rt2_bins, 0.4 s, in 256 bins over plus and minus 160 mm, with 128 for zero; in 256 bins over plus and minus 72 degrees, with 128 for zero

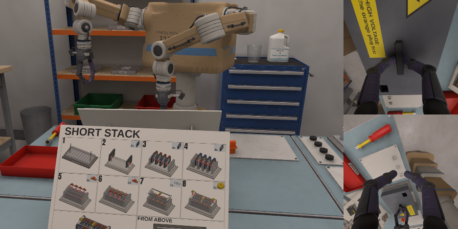R 343 -331 225, 0 0 -100, -100 0 0, 15, tips 0 -16 146, 0 15 146. L 321 50 82, -1 0 -100, 93 37 -1, 8, tips 0 11 144, 0 -14 145. Base. Camera 1398 650 537, -84 -44 -32, -46 89 1

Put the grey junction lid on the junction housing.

0 129 128 128 128 128 128 225 128 128 128 128 128 128 129 127 137 128 128 128 255 128 128 128 128 128 128 128 128 128
